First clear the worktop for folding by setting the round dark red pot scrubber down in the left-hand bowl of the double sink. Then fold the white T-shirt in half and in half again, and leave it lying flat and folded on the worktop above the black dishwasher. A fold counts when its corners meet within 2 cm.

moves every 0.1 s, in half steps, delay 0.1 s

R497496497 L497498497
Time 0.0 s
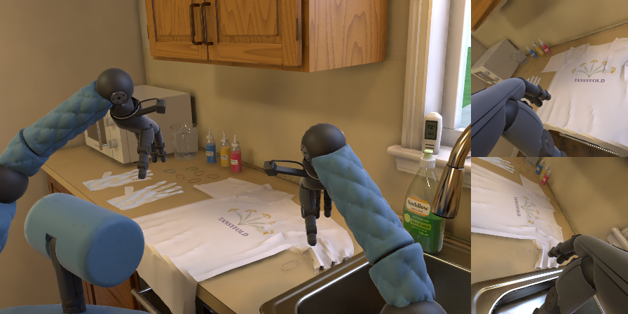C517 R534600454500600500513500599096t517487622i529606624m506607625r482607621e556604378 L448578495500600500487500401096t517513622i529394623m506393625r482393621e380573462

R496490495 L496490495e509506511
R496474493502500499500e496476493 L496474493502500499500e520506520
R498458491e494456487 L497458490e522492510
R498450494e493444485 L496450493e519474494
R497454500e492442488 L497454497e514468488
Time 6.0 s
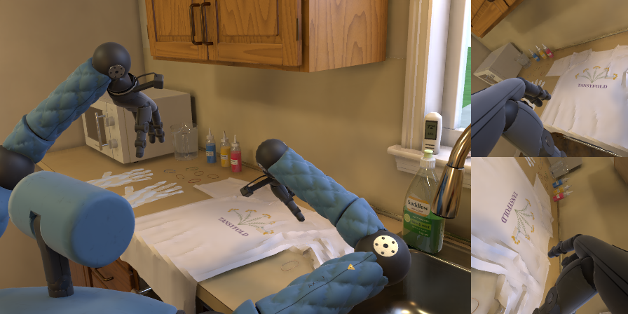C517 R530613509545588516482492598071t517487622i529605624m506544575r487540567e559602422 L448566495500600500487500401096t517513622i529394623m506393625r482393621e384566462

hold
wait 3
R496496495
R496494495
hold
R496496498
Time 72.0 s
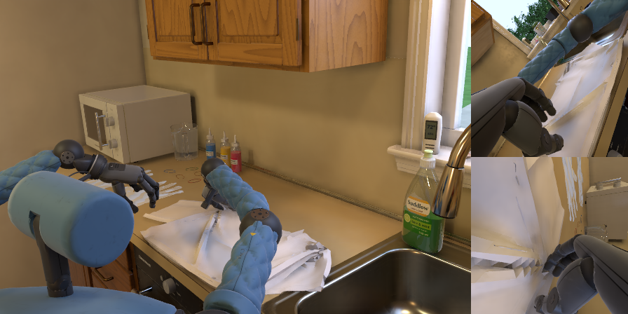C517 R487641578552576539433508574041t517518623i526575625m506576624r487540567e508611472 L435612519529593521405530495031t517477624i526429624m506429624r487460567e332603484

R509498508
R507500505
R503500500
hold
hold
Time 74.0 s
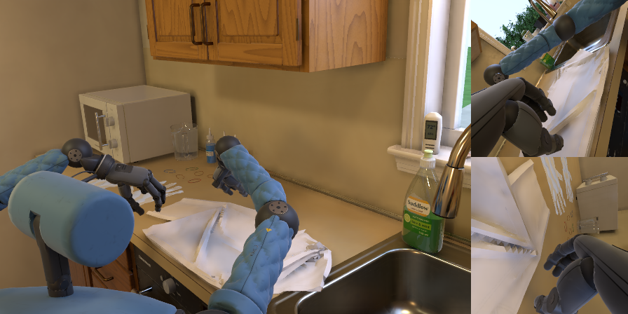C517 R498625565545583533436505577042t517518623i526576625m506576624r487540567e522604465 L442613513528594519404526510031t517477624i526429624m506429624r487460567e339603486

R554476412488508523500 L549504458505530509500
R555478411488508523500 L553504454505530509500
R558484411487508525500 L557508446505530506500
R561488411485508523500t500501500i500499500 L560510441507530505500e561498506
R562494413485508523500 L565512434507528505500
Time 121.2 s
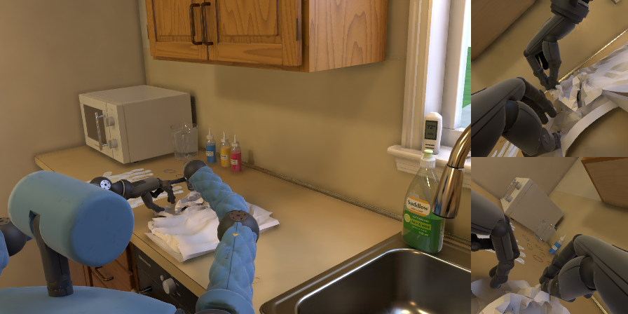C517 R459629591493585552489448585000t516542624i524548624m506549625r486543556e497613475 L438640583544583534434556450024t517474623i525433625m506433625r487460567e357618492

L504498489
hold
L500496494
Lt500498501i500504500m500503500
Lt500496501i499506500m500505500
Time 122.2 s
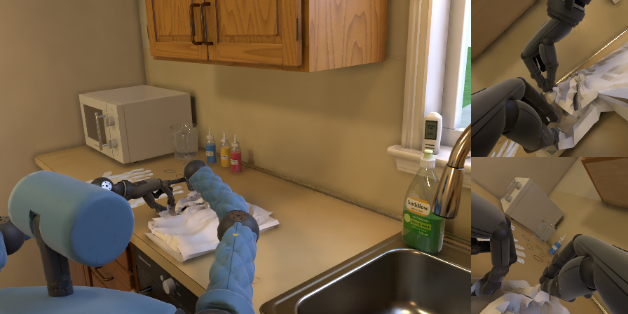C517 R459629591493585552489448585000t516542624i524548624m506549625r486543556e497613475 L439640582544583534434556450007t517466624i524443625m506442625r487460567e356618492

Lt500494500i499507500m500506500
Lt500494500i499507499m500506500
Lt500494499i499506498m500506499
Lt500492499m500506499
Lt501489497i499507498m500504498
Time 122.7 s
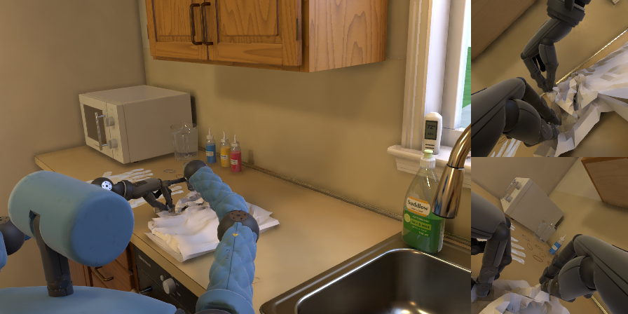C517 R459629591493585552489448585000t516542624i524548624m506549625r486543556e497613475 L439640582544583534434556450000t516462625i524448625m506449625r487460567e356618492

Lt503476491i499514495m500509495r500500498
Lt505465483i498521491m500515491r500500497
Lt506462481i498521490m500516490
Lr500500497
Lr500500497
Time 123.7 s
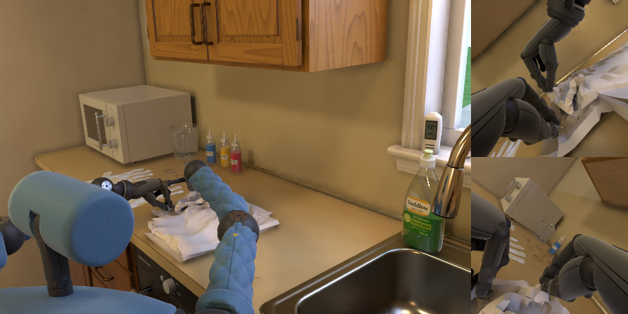C517 R459629591493585552489448585000t516542624i524548624m506549625r486543556e497613475 L439640582544583534434556450000t516460624i524448625m506454623r487460558e356618492

hold
Lr500499499
Lr500499499
Lr500499499
Lr500499499
Lr500499499
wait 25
R497500497503500500500 L496494495
R497504500 L490492498
R494510505506500500500 L484490500
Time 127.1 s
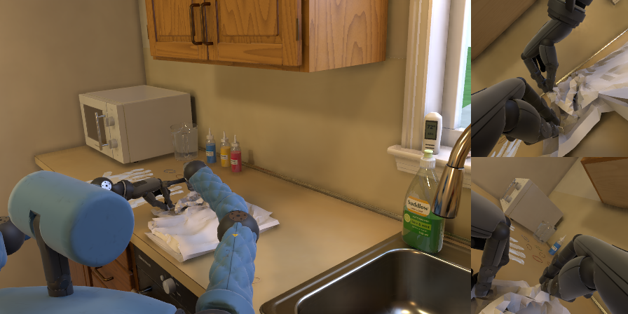C517 R458629591493585552490447584000t516542624i524548624m506549625r486543556e496613475 L438640582544583534434556450000t516460624i524448625m506454623r486457556e356618492

R491514508507500499500 L479490503
R492518507507500499500 L474492504
R493516504507500502500 L473494502
R494516502507500502500 L477494501
R493516501506500500500 L479498500e501506502
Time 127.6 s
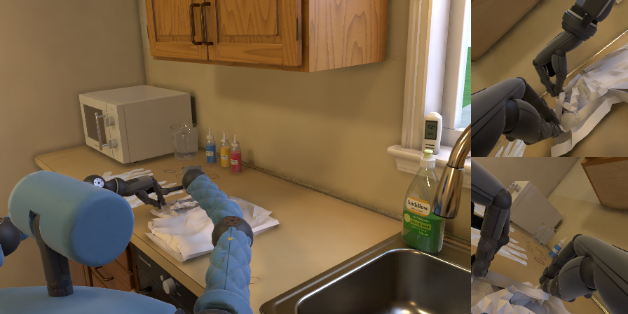C517 R456634595493581558490442581000t516541624i524548624m506549625r486543556e493617476 L432639584544583534434556450000t516460624i524448625m506454623r486457556e353618492

R496512498506500500500 L482498500e504504502
R497506497 L487496500e507506502
L495496497e510508502
Le510506502
hold
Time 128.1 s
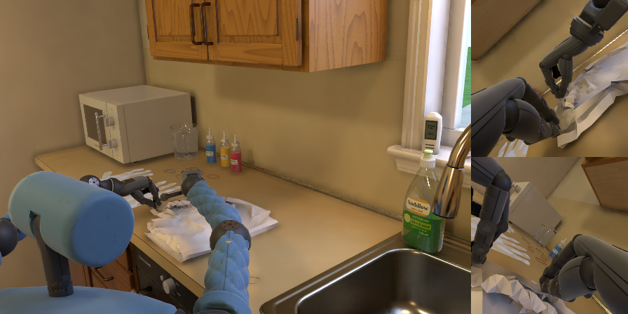C517 R455636596492580559490440579000t516541624i524548624m506549625r486543556e492619476 L429639585545583534434556450000t516460624i524448626m506455623r486457556e352619492

hold
hold
hold
R509502492502502499500 L499498496
R516508494 L498500494502502499500
R517510496 L498500494
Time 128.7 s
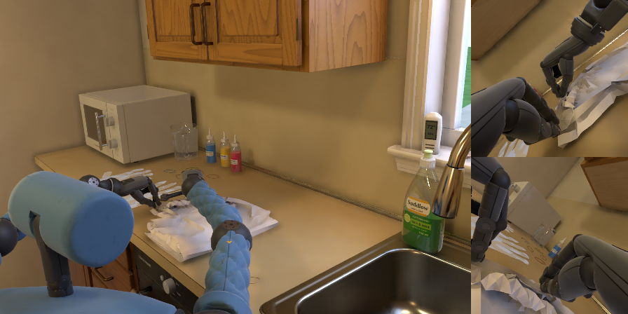C517 R457637596493580560490440579000t516541624i524548624m506549625r486543556e493620476 L429639585545582534434557450000t516460624i524447626m506455623r486457556e352619492

R513506497501502502500t506534482i499483492m500483489 L497500497500500500500
R508500493t504523489i499491496m500491493r500499502 L499498496t504475488i499514494m500504496r500501503
Rt502502497i501506500m500506498r500497506 Lt502496496i500499498m500490500r500501505
Rt501487500i502516500m500516500r500499507 Lt501512499i501488500m500483502r500503507
Rt500484501i501514501m500517500r500500507 Lt501517501i501490499m500486502r500502507
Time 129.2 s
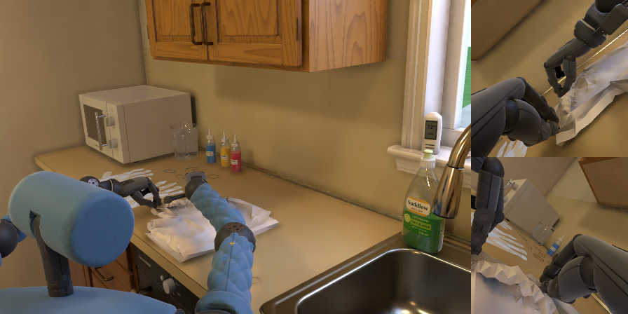C517 R458638596493579560492439579000t517540622i524555624m506556624r487540561e494620476 L429640585545582534434557450000t517459622i524443625m506447623r487459561e352619492

Rt500483501i501512500r500500505 Lt500517501i501489499m500487502r500500506
R499498493t500493500m500504500 Lt500507500i501495499r500500503
Rt500499500r500499502 Lt500501500i500498500
R499496493 L500494494m500498500
R499488493499500498500 L498488494
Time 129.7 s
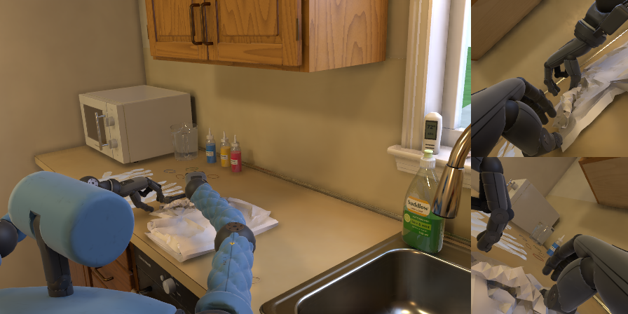C517 R459638596493579560491439579024t517526624i525566624m506567625r487540567e494620476 L428640585545582534434557450024t517474623i525433625m506434625r487460566e351619492

R501476492t500499500i500502500m500501500 L492482494t500501500i500499500m500498500
R502464487497500500500 L488474492
R507456484494500500500t500498500i500502500m500502500 L485466492t500502500i500498500m500498500
R518450474489500499500 L484464487498500501500
R528450462484502500500t500498500i500502500m500502500 L484466485
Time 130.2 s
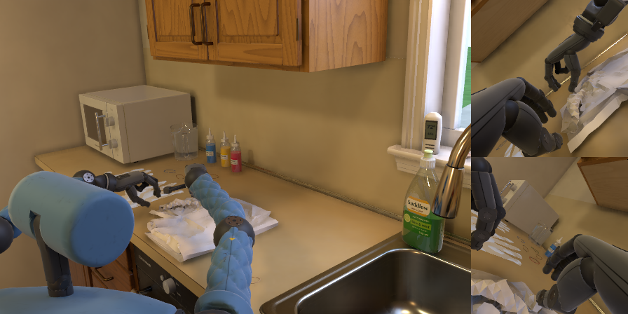C517 R460629594494583556491444582027t517525624i525569624m506569625r487540567e495615475 L425633584545583534434556450027t517475623i525431625m506431624r487460566e349616491

R541452449480502498500e539460490 L486470480498500504500t500501500i500499500
R550458439475502498500t500498500i500502500m500502500 L486476478497500505500m500499500
R558466435472504498500 L487478479497500505500
R559476434470502496500 L487482479497502505500
R559486431470500496500t500499500 L490486479495504504500
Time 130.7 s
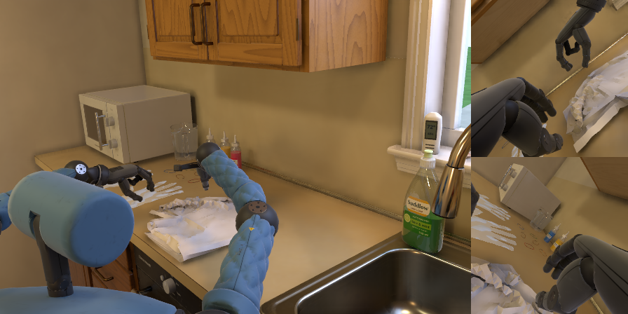C517 R474620579498593536492464593031t517523624i526571624m506571625r487540567e510605470 L421627580542585532432552449029t517476623i526431625m506430625r487460566e343610489

R561494430470500499500t500499500i500501500m500501500 L490490479497504503500e496492498
R561502432473500499500 L493492480498504504500e496490495
R554502438475500498500 L492494481498504504500
R544500449479500500500 L494494484497504503500
R528502465484500500500 L495496488
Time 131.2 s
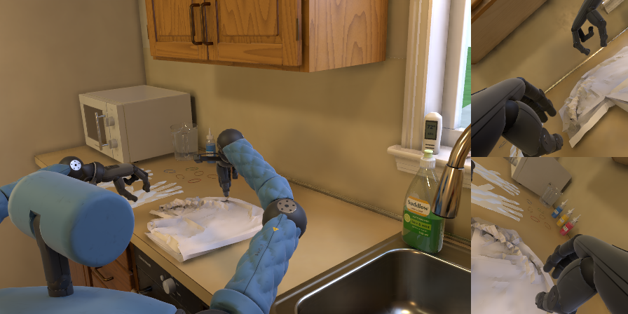C517 R488620563499599515492485598033t517522624i526572624m506572625r487540567e521603465 L419626576540587528428549450029t517476623i526431625m506430625r487460566e341607488

R516502481 L498496494
hold
R500496497499500498500
hold
hold
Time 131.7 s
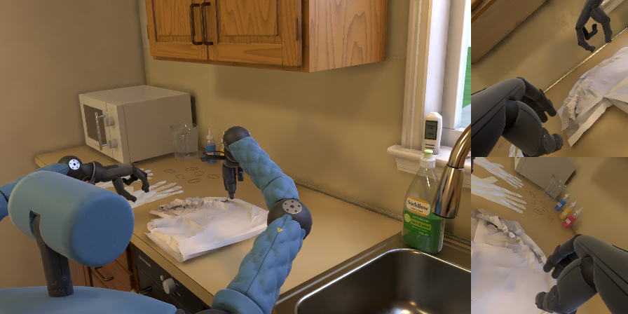C517 R491621560499600510492490599033t517522624i526572624m506572625r487540567e524602463 L419626575540587527428548450029t517476623i526431625m506430625r487460566e340607488

hold
L499498496501502502500
R499498498
R497498500 L500496497500500500500
hold
hold
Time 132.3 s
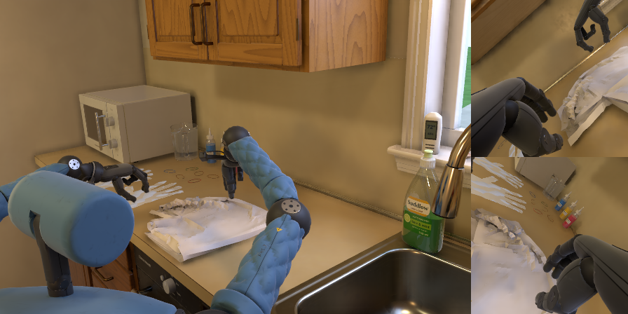C517 R491621560499600510492490599033t517522624i526572624m506572625r487540567e523602464 L419626575540588527428548451029t517476623i526431625m506430625r487460566e340607488

hold
R500498500502498496500 L502496490500500503500t500495500i499506500m500505500
R498498504502496490500t500497500i500502500m500502500 L505496485498500504500
R498498510503492485500 L510496478495502507500i499506500m500505500
R498498513503488482500i500502500m500502500 L512496471494502508500t500496500i499506500m500505500
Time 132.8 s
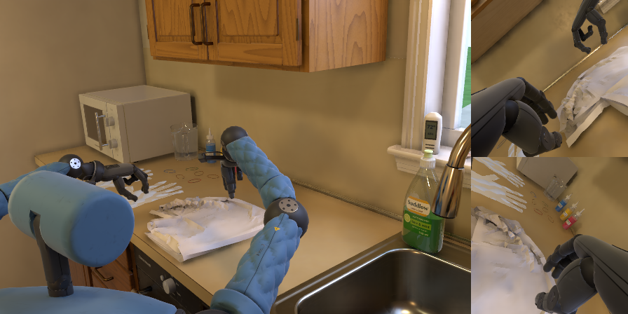C517 R491621561504599511489490599035t517521624i526573624m506573625r487540567e522602464 L420626573538589526427546450020t517472623i525436625m506434625r487460566e340606487

R497498515505484478500t500497500i500503500m500503500 L515494466493502511500i499506500m500505500
R497496518506482474500 L516494463493504514500t500496500i499506500m500505500
R496498520506482474500t500496500i500504500m500504500 L518494463492504515500t500496500i499506500m500505500
R497500521505482472500t500498500i500502500m500502500 L519496460490504513500t500496500i499507500m500505500
R497500521507482471500t500496500i500504500m500504500e462496514 L519494460492504512500t500496500m500505500
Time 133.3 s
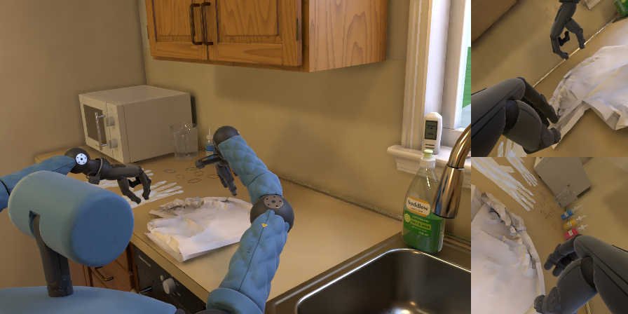C517 R491621568526595518469491595045t517516624i526577624m506578625r487540567e513601468 L425625563527595518420532450005t517466624i524445625m506442625r487460566e342599486

R496500520507482471500t500498500i500502500m500502500e464496513 L517494462493504514500t500496500m500505500
R498500520507480471500t500495500i500504500m500504500 L519496460492504515500t500496500i500502499m500505500e526476496
R497506521505480472500t500498500i500502500m500502500 L520498459490504513500t500496500
R495512522506482474500t500496500i500504500m500504500 L520504459492502512500t500495500
R494524524506482474500 L519514460493502514500t500496499i500502499m500502499
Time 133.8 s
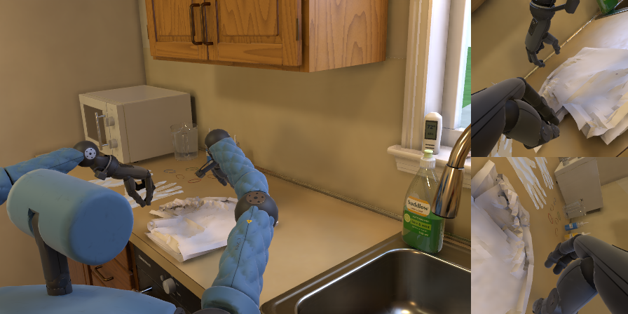C517 R491622574545585528453496588052t516513624i527581624m506581625r487540567e507600469 L429625554517598510415520450000t517461624i524448625m506449625r487460566e345593484

R497526524506484476500m500502500 L517514464493504514500t501486495i499508497m500507497r500499498
R497526521504488480500 L515514466493504511500t502484494i499509497m500508496r500500497
R496520514503490485500 L512512474495502507500t501492497i500506498m500504498r500500497
R497516508504492489500 L507508481t501499499i500502499m500499500r500500497
R498506501 L504504489498500501500r500500497
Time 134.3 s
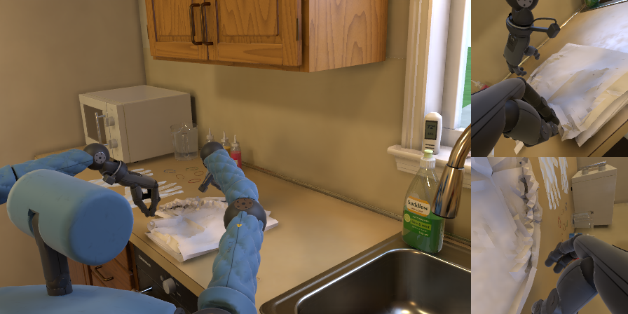C517 R490629582556574538441503581057t516510624i527584624m506584625r487540567e501605472 L433630546507600504413509452000t517459623i524449625m506451624r487460563e348591484

Lt500498499r500499498
hold
hold
Lt501497499
hold
R501498492 L500496500
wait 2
